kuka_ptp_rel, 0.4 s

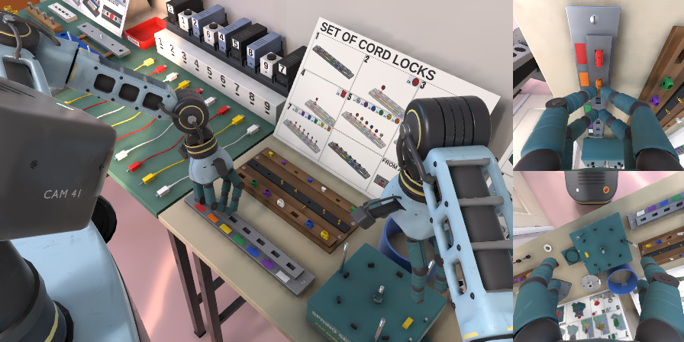R joints 89 1 -73 72 -96 106 160, 471 56 249, 0 0 -100, 0 100 0, 112, tips 19 -66 131, 19 66 131, -19 66 131, -19 -66 131. L joints 50 105 -82 121 -78 47 29, 323 383 49, 13 -32 -94, 93 37 0, 1, tips 18 9 131, 19 -9 131, -19 -6 130, -19 6 130. Torso joints 680. Base. Camera 158 -196 791, 26 63 -73, 92 -40 -2

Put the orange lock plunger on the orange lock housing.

L: GRIP(12.1)
L: SET_thumb({thumb_x 0.0, thumb_y 7.7, thumb_z 1.0})
L: SET_index({index_x 0.0, index_y -8.4, index_z 1.0})
L: SET_middle({middle_x 0.0, middle_y -7.4, middle_z 1.0})
L: SET_ring({ring_x 0.0, ring_y 7.3, ring_z 0.9})
